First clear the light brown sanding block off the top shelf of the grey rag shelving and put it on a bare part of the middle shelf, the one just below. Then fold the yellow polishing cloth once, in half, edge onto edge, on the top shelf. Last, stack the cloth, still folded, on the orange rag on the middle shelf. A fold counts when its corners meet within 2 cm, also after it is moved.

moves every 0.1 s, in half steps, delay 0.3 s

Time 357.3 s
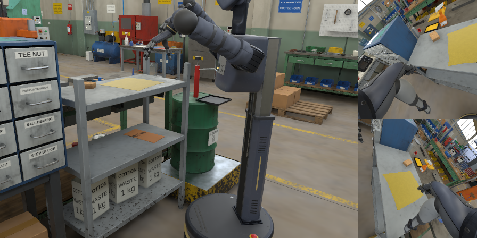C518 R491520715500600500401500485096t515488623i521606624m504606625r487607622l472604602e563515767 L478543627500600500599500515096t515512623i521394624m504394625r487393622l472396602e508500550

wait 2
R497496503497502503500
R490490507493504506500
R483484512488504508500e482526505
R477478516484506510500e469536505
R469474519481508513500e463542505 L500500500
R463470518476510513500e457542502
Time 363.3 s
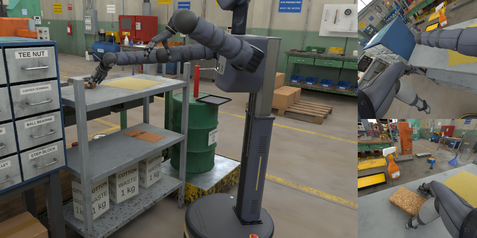C518 R379587664444583494484496599090t515495625i521599625m504599625r488600622l472600605e481547681 L478543627500600500599500515096t515512623i521394624m504394625r487393622l472396602e509500550

Rt500511500i500487500m500488500r500488500l501491504
Rt500511500i500488500m500488500r500488500
Rt500509499i500488500m500488500r499488500l500490503
Rt500509499i500495500m500489500r499488500l500489501
Rt500504500i500499500m500495500r499495500l500495500
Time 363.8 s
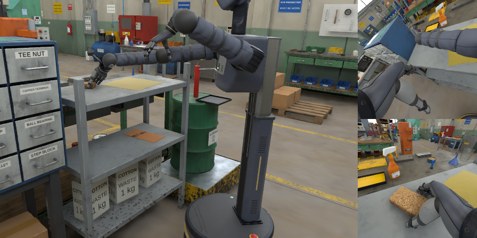C518 R379588665444582495484495599079t515499625i521593625m504594625r488596621l472596607e481547680 L478543627500600500599500515096t515512623i521394624m504394625r487393622l472396602e509500550

Rt500501500i500499500m500501500r500494500l500496499
Rt501512500i500492500m500498500l500497500
Rt501525497i500486499m500494499
Rt502533494i499481498m500491498
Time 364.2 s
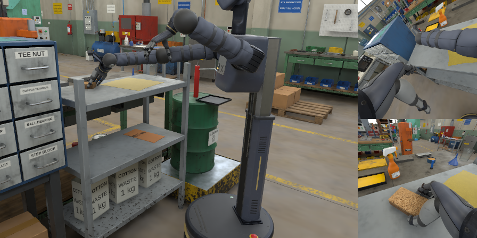C518 R379587665444582495484495599061t515508624i521585625m504581625r488583621l473583609e481547680 L478543627500600500599500515096t515512623i521394624m504394625r487393622l472396602e509500550

hold
Rt503532494i499478497m500488498r499495500l500498500
hold
hold
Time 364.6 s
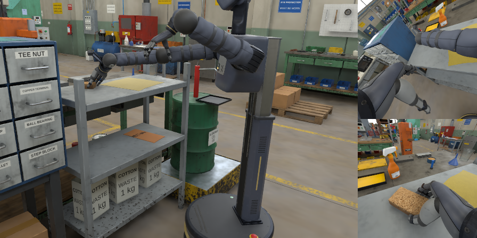C518 R379588665444583495484495599058t514511624i521584625m504582625r488581621l473580609e481547680 L478543627500600500599500515096t515512623i521394624m504394625r487393622l472396602e509500550

Rr500498500
R501500498
R510482498
R518462499t503531494i500480497m501490498
R522450501
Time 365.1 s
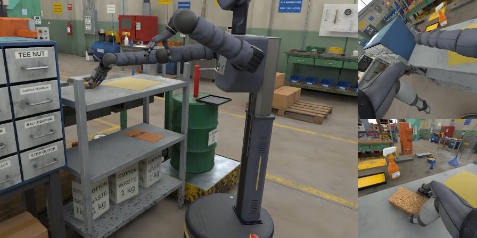C518 R379587665444582495484495599057t515511624i521584625m504581626r488580621l473578609e481547680 L478543627500600500599500515096t515512623i521394624m504394625r487393622l472396602e509500550

R523454502
R515470500t502530495m500490498
hold
hold
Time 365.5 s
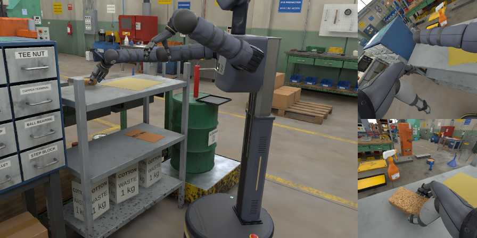C518 R382581664444582495484495599057t515511624i521584625m504581626r488579621l473578609e481545686 L478543627500600500599500515096t515512623i521394624m504394625r487393622l472396602e509500550

Rt502529495i499481498
Rm500491498
R500498500
Re503522493
